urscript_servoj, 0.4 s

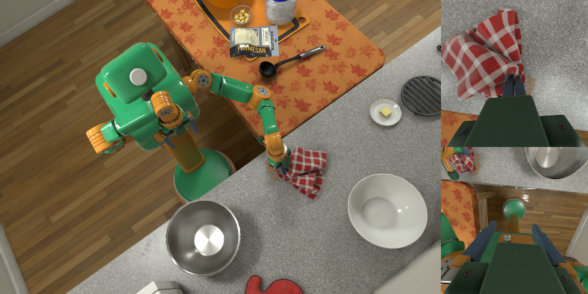R joints 154 3 -97 76 -27 101 -104, 228 16 317, 0 0 -100, 0 -100 0, 80. L joints 50 44 -39 89 52 -98 39, 445 261 27, 23 5 -97, 24 -97 1, 4. Torso joints 843. Camera 734 -12 1334, -37 9 -93, 56 81 -14
servoj([2.6802, 0.0446, -1.6937, 1.3313, -0.4745, 1.7677, -1.8092]) # right
rq_move(0) # right
servoj([0.8703, 0.7662, -0.6725, 1.5552, 0.9033, -1.7019, 0.6866]) # left
rq_move(243) # left
set_torso([0.843])

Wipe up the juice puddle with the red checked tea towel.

servoj([2.6831, 0.0448, -1.6910, 1.3338, -0.4712, 1.7675, -1.8059]) # right
servoj([0.7106, 0.9605, -0.5786, 1.7385, 0.9879, -1.6556, 0.6961]) # left
rq_move(239) # left
